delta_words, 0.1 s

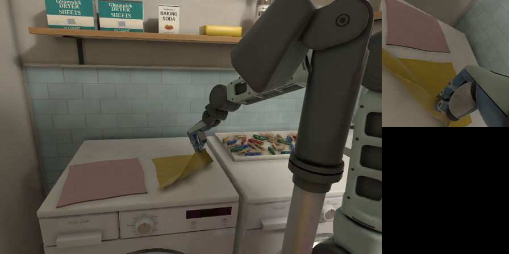R 33 341 780, 8 100 -5, -86 9 51, 0, tips 13 26 103, 17 35 103, 3 36 104, -10 38 102, -23 39 92. Camera 1294, 1 31 95, 100 -3 0

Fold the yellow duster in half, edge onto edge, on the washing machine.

R right 25 down 21 near 16 tipaway 1 ccw 1 tipleft 2 open 1t506539475i497480486m502490494l500500500
